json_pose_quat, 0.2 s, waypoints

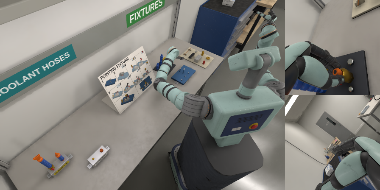R 502 -331 516, 98 8 17, 10 -99 -8, 81, tips 13 -10 103, 18 89 104, 3 90 105. L 676 146 53, 0 0 -100, -99 17 0, 12, tips 13 -27 105, 20 -51 106, 6 -52 105. Base. Camera -357 584 982, 61 -12 -78, -19 -98 0
{"right": {"position": [0.502, -0.331, 0.516], "rotation": [0.064, -0.644, -0.002, -0.763], "gripper": 0.081, "thumb": [0.013, -0.010, 0.103], "index": [0.018, 0.089, 0.104], "middle": [0.003, 0.090, 0.105]}, "left": {"position": [0.676, 0.146, 0.053], "rotation": [0.001, -0.644, 0.765, -0.002], "gripper": 0.012, "thumb": [0.013, -0.027, 0.105], "index": [0.020, -0.051, 0.106], "middle": [0.006, -0.052, 0.105]}, "base": [0.000, 0.000, 0.000]}

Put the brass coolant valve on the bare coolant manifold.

{"right": {"position": [0.502, -0.332, 0.516]}, "left": {"position": [0.675, 0.145, 0.053], "rotation": [0.000, -0.647, 0.763, -0.004], "gripper": 0.000, "thumb": [0.013, -0.035, 0.102], "index": [0.019, -0.044, 0.104], "middle": [0.005, -0.048, 0.104]}, "base": [0.000, 0.000, -0.001]}
